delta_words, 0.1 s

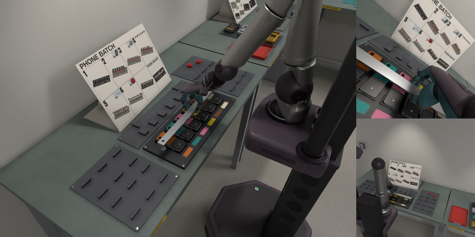R 59 680 822, 0 100 0, -85 0 53, 20, tips 15 28 124, 24 63 125, 7 63 125, -10 42 56, -22 42 51. Camera 737, 0 67 75, 100 0 0

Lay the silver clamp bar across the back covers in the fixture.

R down 3 near 1 close 15t503531488i498485494m499484493r500500500l500500500
